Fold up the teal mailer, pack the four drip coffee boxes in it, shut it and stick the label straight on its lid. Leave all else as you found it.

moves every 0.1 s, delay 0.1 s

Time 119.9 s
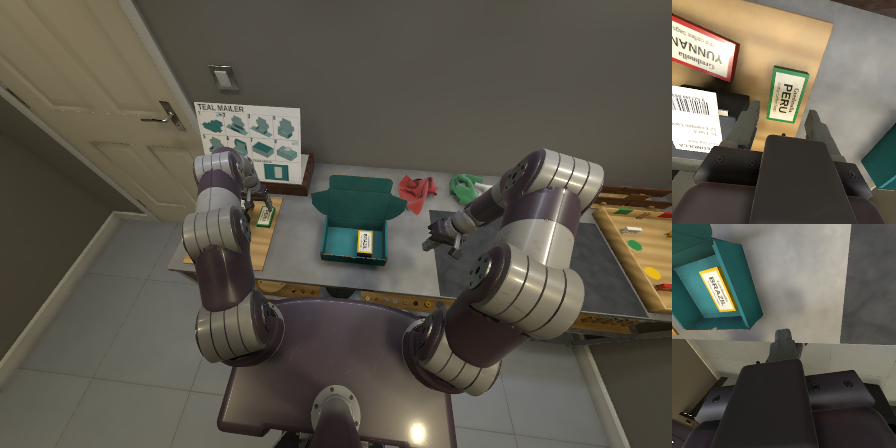C558 R573683338469595503595531491000e575568305 L420705389501600500600499491066e434604339 E506558

L501528499
L501516498
hold
L501501498
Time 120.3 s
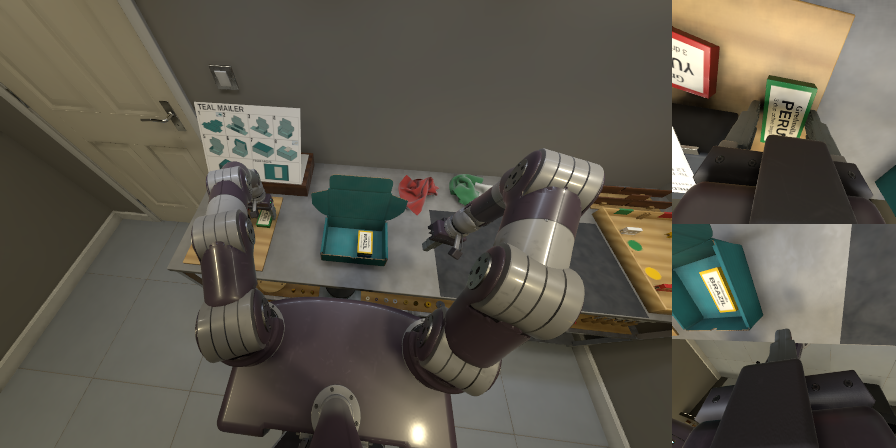C559 R573683338470595503595531491000e575568305 L421716389500600499600500491066e434611340 E506558

hold
L500499499500500500503
L500499500
L500499500500500500497
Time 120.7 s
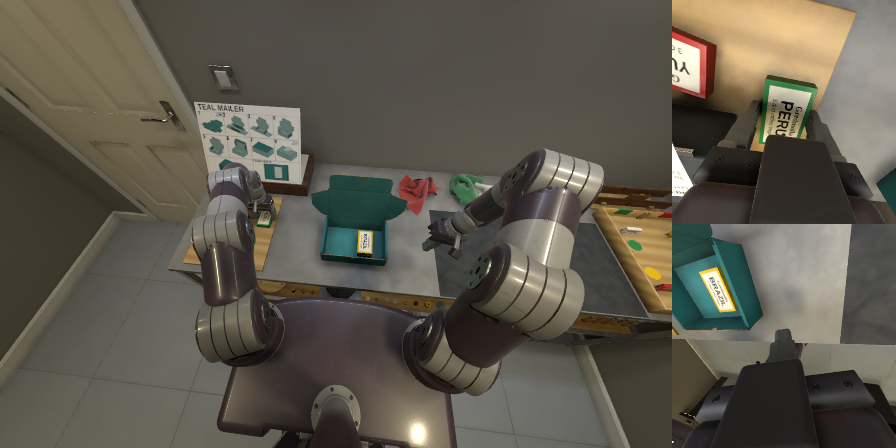C559 R573683338469595503595531491000e575568305 L421717389500600499600500491069e434611340 E506558

hold
hold
L500499499501500500486
hold
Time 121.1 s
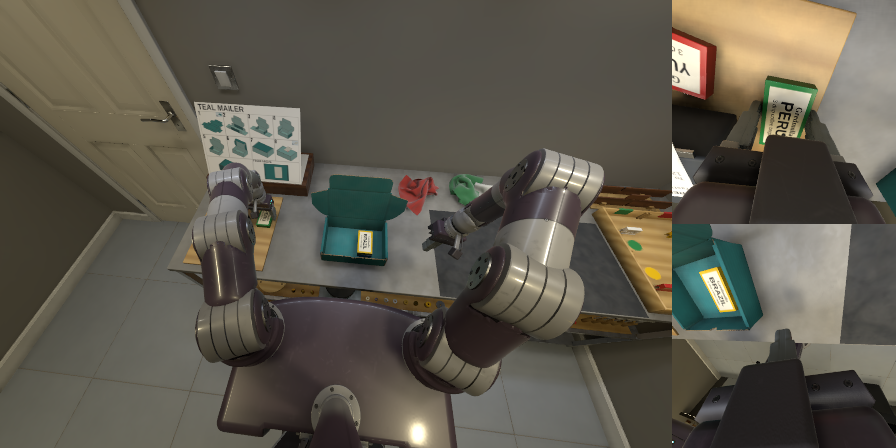C558 R573683338469595503595531491000e575568305 L421716389500600500600500491056e434611340 E506558

hold
hold
L501487498
L502466497500500500490
L506451494
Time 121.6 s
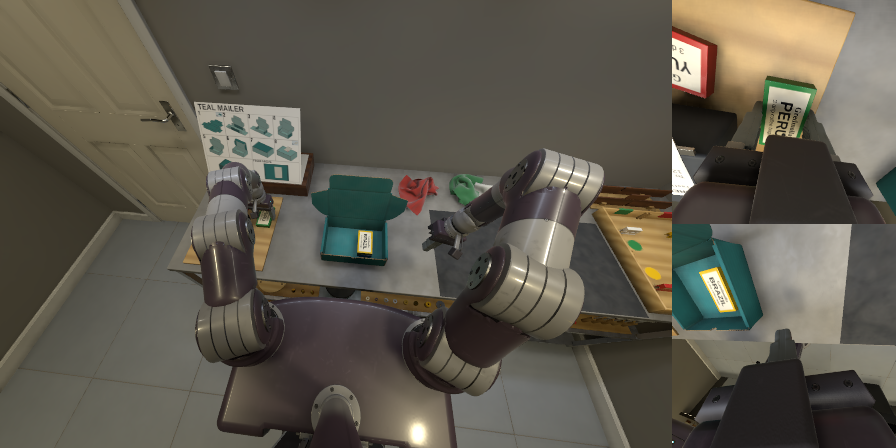C559 R574683337470595503595531491000e575568305 L421713388500600500600500491056e435604339 E506558

L512449489
L519457483
L528470474
L535484469
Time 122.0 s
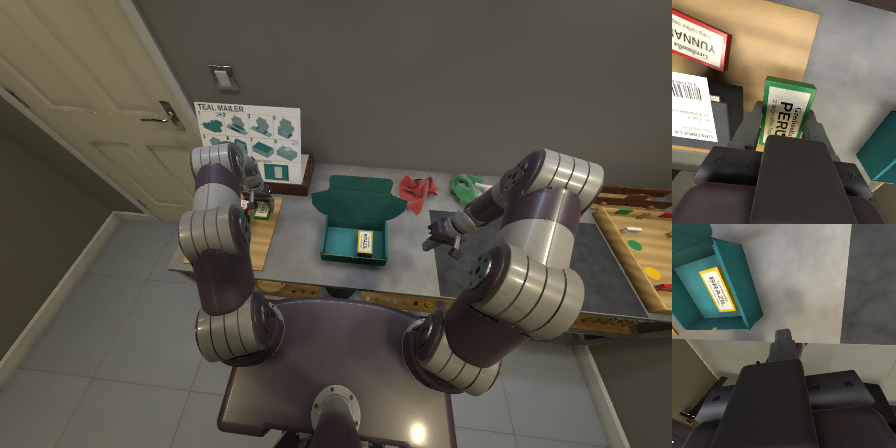C558 R573683338469595503595531491000e575568305 L428693383499600501600501491056e440584334 E506558

L539494467
L543500470
L545502474
L547502479
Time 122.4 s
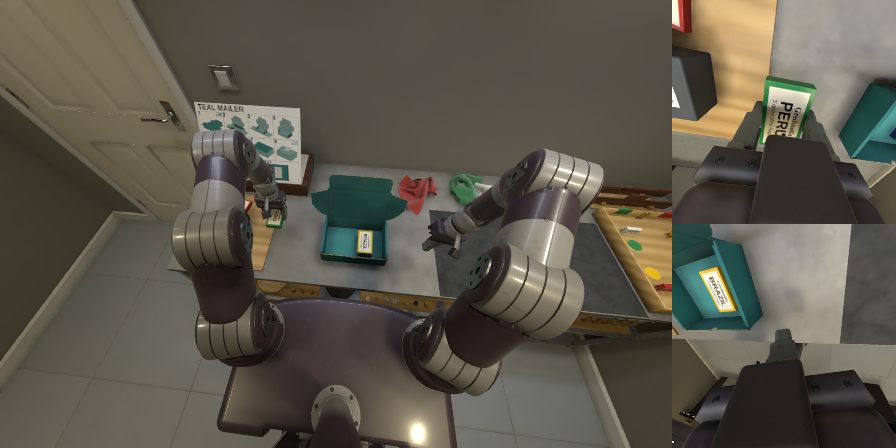C558 R573683338469595503595531491000e575568305 L445692371499600500600501491056e451577330 E506558

L551501482
L552499486
L552498489
L551499491
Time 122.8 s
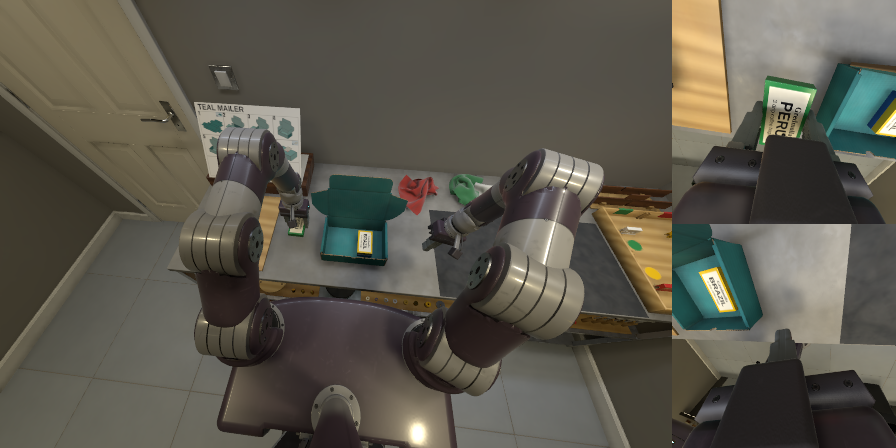C558 R573683338469595503595531491000e575568305 L467692364499600500600501491056e465575327 E506558

L550500491
L551502491
L552503492
L547503493
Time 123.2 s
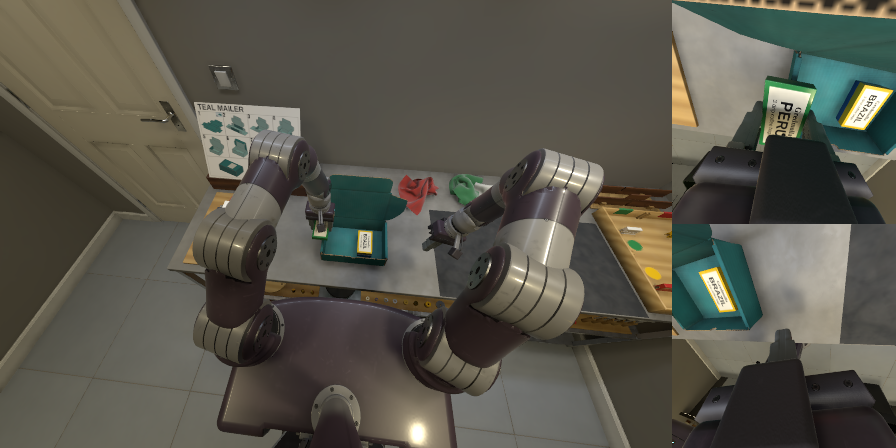C558 R573683338470595503595531491000e575568305 L490693361499600500600501491056e479577325 E506558

L538503494
L523503495
L509501497
hold
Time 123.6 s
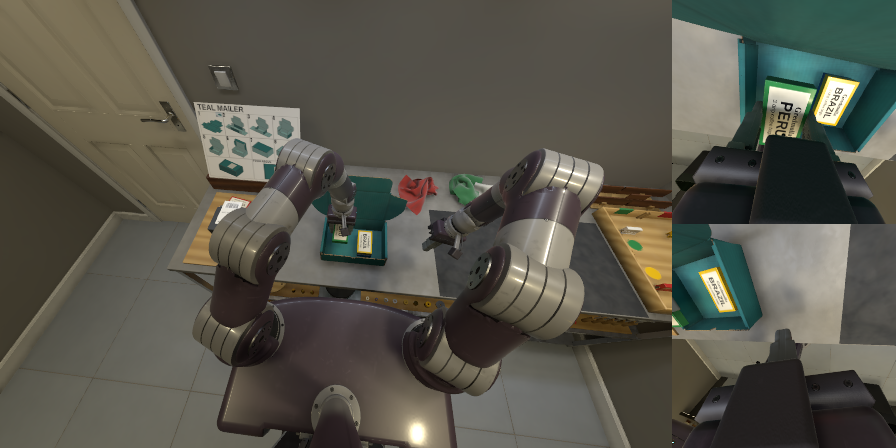C558 R573683338469595503595531491000e575568305 L503694359499600500600501491056e485579324 E506558

hold
hold
L500499500
L500502499
